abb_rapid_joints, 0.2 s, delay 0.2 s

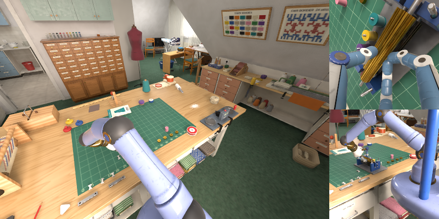R joints -17 50 12 82 -51 78 -42, 568 51 91, 5 -70 -72, -4 71 -70, 15, tips 0 -20 145, 7 11 142, -7 11 142. Torso joints 590. Camera 15 106 749, 68 -42 -60, -52 -85 0
MoveAbsJ [-16.5,50.3,12.5,82.4,-51.4,77.6,-42.0], vmax, fine, tool0;
g_MoveTo 14.8;
Set_thumb [0.0,-20.3,145.3];
Set_index [6.8,10.9,141.9];
Set_middle [-7.0,10.9,141.8];
Set_torso [589.5];

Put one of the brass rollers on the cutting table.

MoveAbsJ [-16.5,49.0,12.6,82.3,-51.1,78.6,-42.9], vmax, fine, tool0;
g_MoveTo 0.0;
Set_thumb [0.0,-6.3,138.8];
Set_index [1.1,0.7,136.2];
Set_middle [-1.2,0.8,135.9];
